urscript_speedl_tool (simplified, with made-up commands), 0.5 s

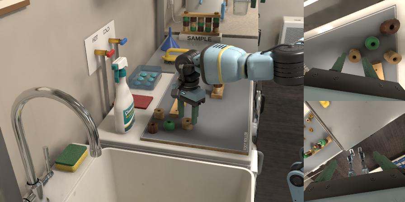R 473 336 1513, 0 100 0, 60 0 80, 110. L 105 605 971, 0 100 0, -67 0 74, 50. Base. Camera 1509, -2 48 88, 100 3 0

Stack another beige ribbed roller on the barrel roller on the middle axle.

right: speedl(in_tool([0.000, 0.000, 0.000, 0.00, 0.00, 0.00]), a=5)
right: rq_move(0)
left: speedl(in_tool([0.000, 0.001, 0.034, 0.00, 0.00, 0.00]), a=5)
left: rq_move(139)
set_base([0.000, 0.000, 0.000])
